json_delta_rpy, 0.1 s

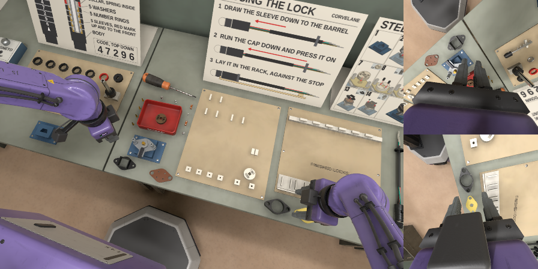R 375 -434 91, -1 19 -98, 100 7 0, 51. L 375 116 119, 0 1 -100, 66 75 0, 18. Base. Camera 218 -217 787, 34 13 -93, 34 -94 0

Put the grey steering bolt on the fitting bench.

{"right": {"position": {"x": 2.4, "y": 21.4, "z": 8.8}, "rotation": {"roll": 2.9, "pitch": 0.3, "yaw": -0.1}}, "left": {"position": {"x": -2.0, "y": -14.8, "z": -5.7}, "rotation": {"roll": 0.0, "pitch": -0.1, "yaw": 9.8}}}
